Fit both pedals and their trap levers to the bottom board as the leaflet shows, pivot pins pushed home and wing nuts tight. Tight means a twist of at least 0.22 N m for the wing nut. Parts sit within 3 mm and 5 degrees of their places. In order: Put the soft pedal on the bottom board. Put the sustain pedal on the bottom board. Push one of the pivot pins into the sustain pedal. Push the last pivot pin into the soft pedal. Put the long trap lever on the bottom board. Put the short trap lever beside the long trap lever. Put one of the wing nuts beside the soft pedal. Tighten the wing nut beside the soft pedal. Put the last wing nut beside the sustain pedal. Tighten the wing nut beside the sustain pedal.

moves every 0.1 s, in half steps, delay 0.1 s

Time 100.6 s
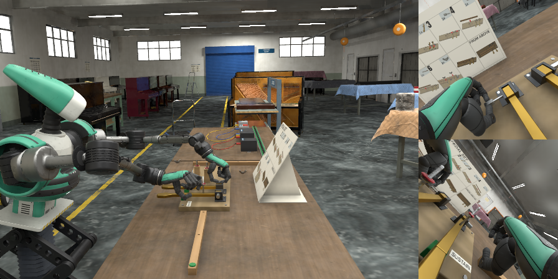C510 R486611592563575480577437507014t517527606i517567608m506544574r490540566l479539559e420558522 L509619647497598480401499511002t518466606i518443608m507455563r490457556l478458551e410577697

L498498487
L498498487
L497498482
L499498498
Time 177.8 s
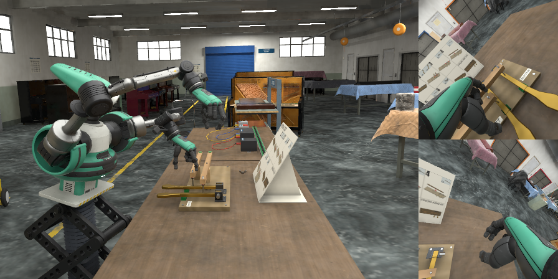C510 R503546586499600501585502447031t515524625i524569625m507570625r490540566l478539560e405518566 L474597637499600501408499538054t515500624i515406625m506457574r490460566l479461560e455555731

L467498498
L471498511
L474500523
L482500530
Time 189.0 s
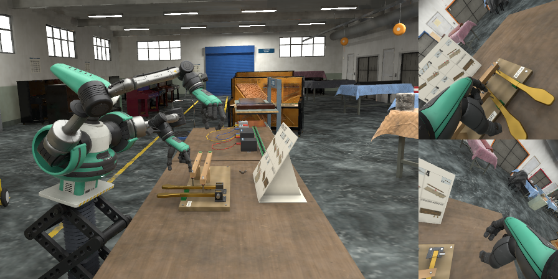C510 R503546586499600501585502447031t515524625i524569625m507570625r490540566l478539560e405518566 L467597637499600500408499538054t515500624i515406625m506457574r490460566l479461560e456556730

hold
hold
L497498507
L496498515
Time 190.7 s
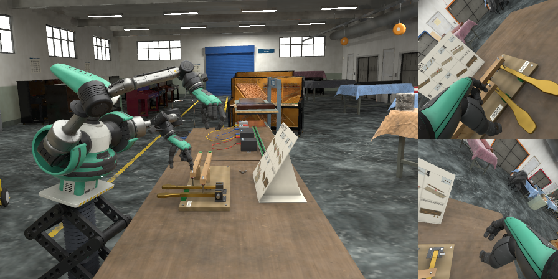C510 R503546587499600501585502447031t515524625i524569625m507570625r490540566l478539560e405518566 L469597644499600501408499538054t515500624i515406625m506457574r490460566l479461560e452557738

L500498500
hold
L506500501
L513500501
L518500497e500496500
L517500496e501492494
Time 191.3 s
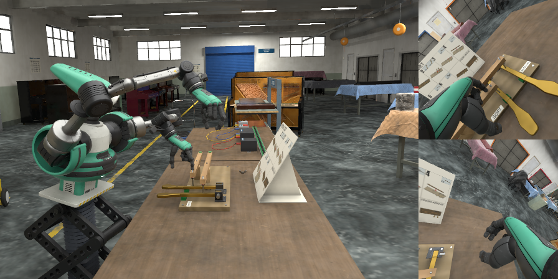C510 R503546586499600501585502447031t515524625i524569625m507570625r490540566l478539560e405518566 L470597644499600501408499538054t515500624i515406625m506457574r490460566l479461560e451558738

L509500496
hold
hold
hold
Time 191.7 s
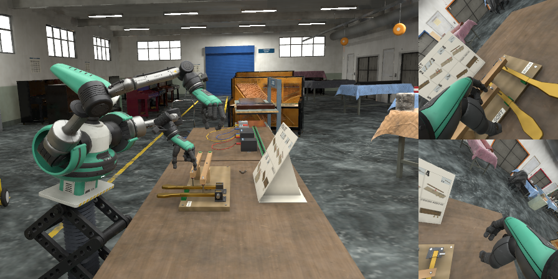C510 R503546586499600501585502447031t515524625i524569625m507570625r490540566l478539560e405518566 L472598643499600501408499538054t515500624i515406625m506457574r490460566l479461560e452557738

L505498494
L509498489
L511500485
L507500485
L503498491
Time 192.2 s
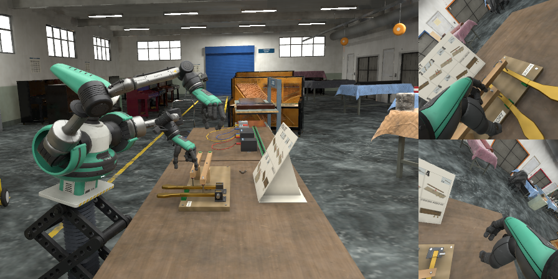C510 R503546586499600501585502447031t515524625i524569625m507570625r490540566l478539560e405518566 L474597642499600501408499538054t515500624i515406625m506457574r490460566l479461560e453557736

hold
hold
hold
L499500491
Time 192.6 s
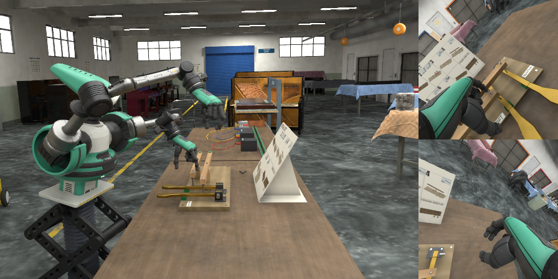C510 R503546587499600501585502447031t515524625i524569625m507570625r490540566l478539560e405518566 L474597640499600501408499538054t515500624i515406625m506457574r490460566l479461560e454556735

L499500484
L495500482
L493500483
hold
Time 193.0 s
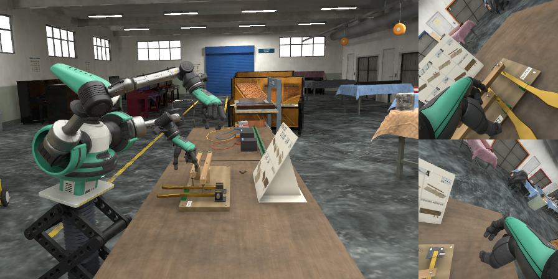C510 R503546586499600501585502447031t515524625i524569625m507570625r490540566l478539560e405518566 L474597637499600501408499538054t515500624i515406625m506457574r490460566l479461560e455556732

hold
hold
L492498496
L487498492
L483498493
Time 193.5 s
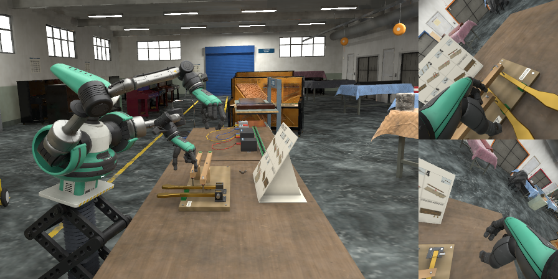C510 R503546587499600501585502447031t515524625i524569625m507570625r490540566l478539560e405518566 L473597636499600500408499538054t515500624i515406625m506457574r490460566l479461560e456556731

L482498495
L487498499
hold
hold
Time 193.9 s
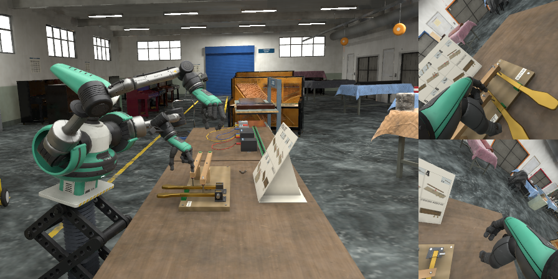C510 R503546586499600501585502447031t515524625i524569625m507570625r490540566l478539560e405518566 L470597635499600500408499538054t515500624i515406625m506457574r490460566l479461560e457556729

hold
L494500502
L485502503
L483502507
L485500510
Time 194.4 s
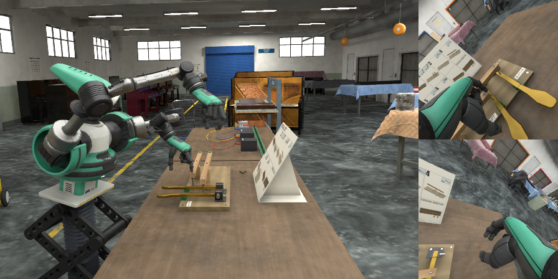C510 R503546586499600501585502447031t515524625i524569625m507570625r490540566l478539560e405518566 L468597636499600500408499538054t515500624i515406625m506457574r490460566l479461560e456556729

hold
hold
hold
L496500505
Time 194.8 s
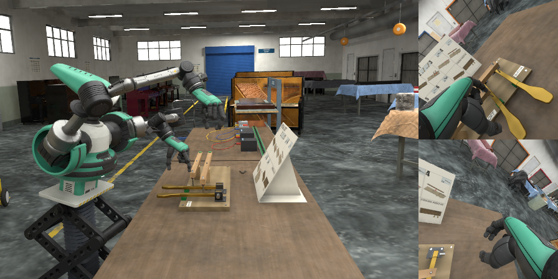C510 R503546587499600501585502447031t515524625i524569625m507570625r490540566l478539560e405518566 L467597637499600500408499538054t515500624i515406625m506457574r490460566l479461560e456556731

L493498515
L494498519
L498498518
L498500511
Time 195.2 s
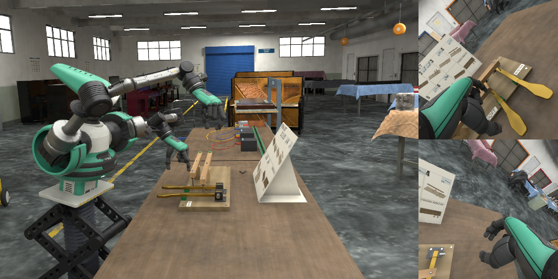C510 R503546587499600501585502447031t515524625i524569625m507570625r490540566l478539560e405518566 L466597640499600500408499538054t515500624i515406625m506457574r490460566l479461560e455556733

hold
hold
L500498500
L501498502
L505498507
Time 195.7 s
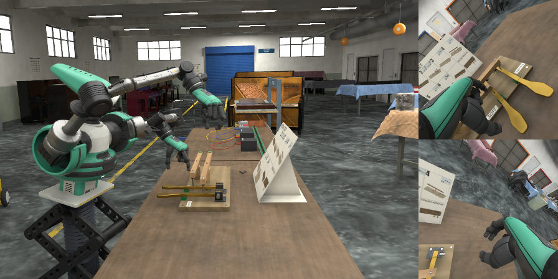C510 R503546586499600501585502447031t515524625i524569625m507570625r490540566l478539560e405518566 L466597641499600501408499538054t515500624i515406625m506457574r490460566l479461560e454556734

L506498513
L510498515
L511500512
L507500507
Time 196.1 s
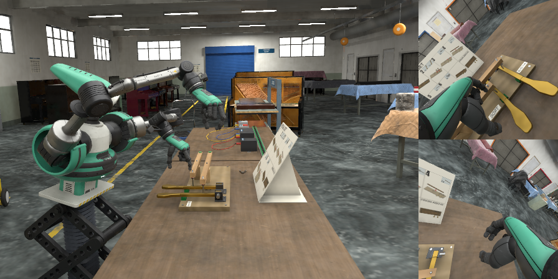C510 R503546587499600501585502447031t515524625i524569625m507570625r490540566l478539560e405518566 L467597643499600500408499538054t515500624i515406625m506457574r490460566l479461560e453557737

hold
hold
L500500500
hold
L508500501
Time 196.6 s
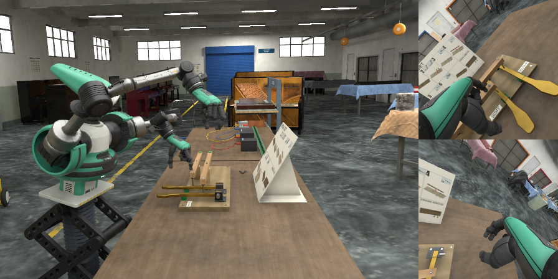C510 R503546586499600501585502447031t515524625i524569625m507570625r490540566l478539560e405518566 L468597644499600501408499538054t515500624i515406625m506457574r490460566l479461560e452557738

L514500502
L517500503
L517498500e498496501
L512498499e498492501
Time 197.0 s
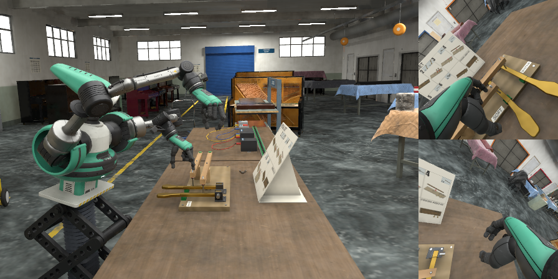C510 R503546586499600501585502447031t515524625i524569625m507570625r490540566l478539560e405518566 L471597644499600501408499538054t515500624i515406625m506457574r490460566l479461560e452558738

Le500498500
hold
hold
L505498497
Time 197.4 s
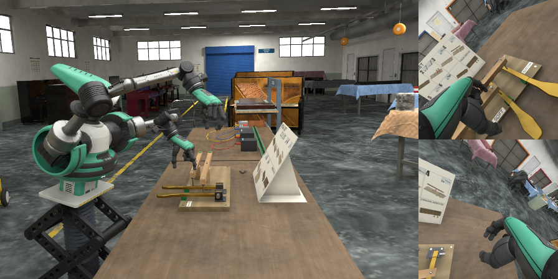C510 R503546586499600501585502447031t515524625i524569625m507570625r490540566l478539560e405519566 L472597644499600501408499538054t515500624i515406625m506457574r490460566l479461560e452557738

L510500490
L512500486
L510500486
L505500489
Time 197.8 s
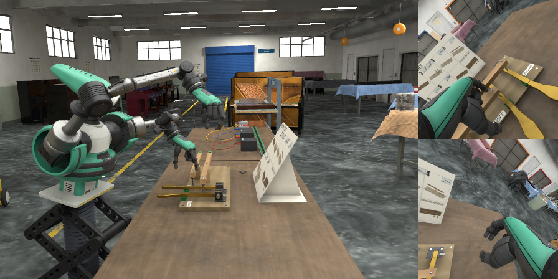C510 R503546586499600501585502447031t515524625i524569625m507570625r490540566l478539560e405519566 L474597642499600501408499538054t515500624i515406625m506457574r490460566l479461560e453557737

hold
hold
hold
L500500493
L500500486
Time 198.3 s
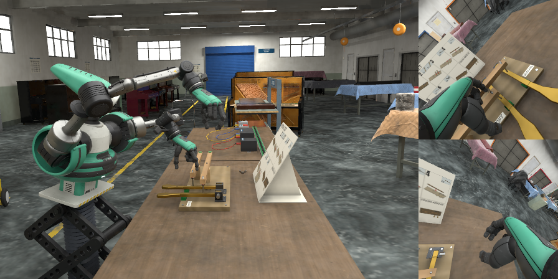C510 R503546587499600501585502447031t515524625i524569625m507570625r490540566l478539560e405519566 L474597641499600500408499538054t515500624i515406625m506457574r490460566l479461560e453557735

L497500482
L496498483
L496498488
hold
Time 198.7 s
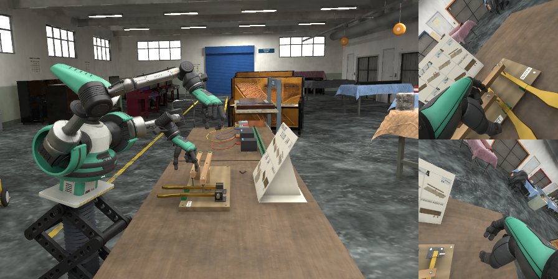C510 R503546586499600501585502447031t515524625i524569625m507570625r490540566l478539560e405519566 L474597638499600501408499538054t515500624i515406625m506457574r490460566l479461560e455557732

hold
hold
L495500496
L489500491
L485500489
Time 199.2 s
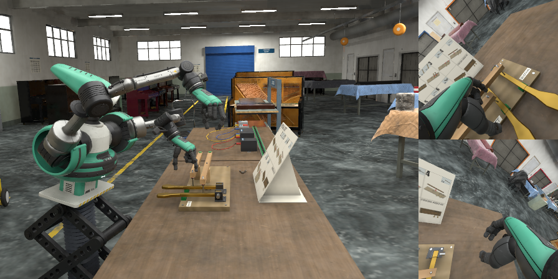C510 R503546587499600501585502447031t515524625i524569625m507570625r490540566l478539560e405519566 L473597637499600501408499538054t515500624i515406625m506457574r490460566l479461560e456557731

L483500490
hold
L494498499
hold
